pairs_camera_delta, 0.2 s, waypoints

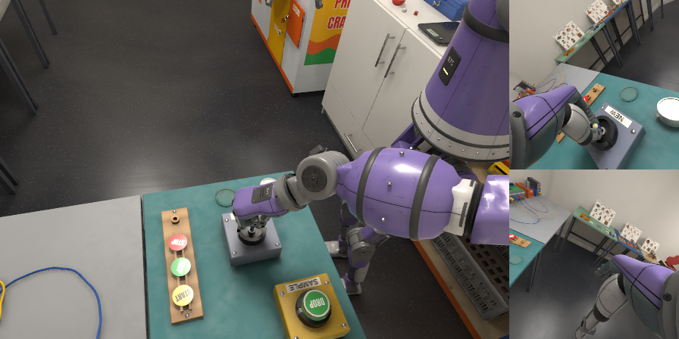R 92 -393 750, -7 65 76, -100 -5 -4, 96, tips 15 -12 123, 21 106 124, 4 106 125, -13 107 122. L -6 108 658, -7 65 76, 99 14 -3, 1, tips 15 -34 124, 16 -55 126, 7 -45 62, -11 -43 56. Camera 649, 7 -65 -76

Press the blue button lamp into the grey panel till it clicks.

R: position x=+0 y=+0 z=+0 | L: position x=+0 y=+2 z=+2 rotation rx=-0.1 ry=+0.5 rz=-0.5 grip=-1 thumb thumb_x=+2 thumb_y=-13 thumb_z=-4 index index_x=+3 index_y=+15 index_z=-5 middle middle_x=+0 middle_y=+0 middle_z=+0 ring ring_x=+0 ring_y=+0 ring_z=+0
